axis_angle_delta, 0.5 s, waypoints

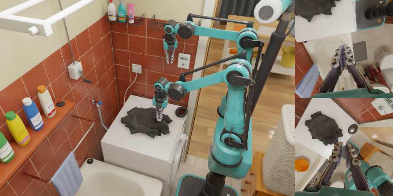R 491 -263 573, 0 -17 -99, -90 -43 8, 10. L 448 84 370, 0 1 -100, -100 -4 0, 0. Camera 204 1028 1350, 25 -72 -64, -94 -33 1

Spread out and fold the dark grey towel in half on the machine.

right position: -1.2 -0.8 -20.0; rotation: 0.34 -0.10 -0.93 27.7; gripper: 0.0
left position: 2.1 -11.4 -5.8; rotation: -0.09 0.04 -1.00 1.7
